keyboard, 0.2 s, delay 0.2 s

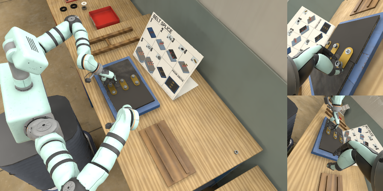R -73 888 467, 0 100 0, -3 0 100, 17, tips 13 19 105, 13 60 105, 5 36 62. L -182 975 726, 0 100 -1, -99 0 -12, 18, tips 13 -18 104, 13 -61 105, 5 -36 62. Base. Camera 1887, 0 83 55, 100 0 0

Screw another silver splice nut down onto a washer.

L> a1 s2 q18
